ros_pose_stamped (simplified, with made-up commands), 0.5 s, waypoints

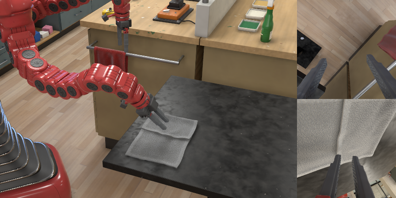R 552 -684 816, 61 -4 -79, 61 66 44, 22. L 592 -106 891, 0 0 -100, 0 100 0, 80. Camera -1 -1878 1702, 33 80 -51, 93 -38 0
right_pose: {position: {x: 0.5518, y: -0.6839, z: 0.8161}, orientation: {x: 0.397, y: 0.858, z: 0.114, w: 0.303}}
right_gripper: {position: 0.0217}
left_pose: {position: {x: 0.5920, y: -0.1062, z: 0.8911}, orientation: {x: 0.000, y: -1.000, z: -0.001, w: 0.002}}
left_gripper: {position: 0.0800}

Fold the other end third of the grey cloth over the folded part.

right_pose: {position: {x: 0.4438, y: -0.7932, z: 0.8103}, orientation: {x: 0.359, y: 0.902, z: -0.089, w: 0.223}}
left_pose: {position: {x: 0.5922, y: -0.1060, z: 0.8911}, orientation: {x: 0.000, y: -1.000, z: -0.001, w: 0.002}}
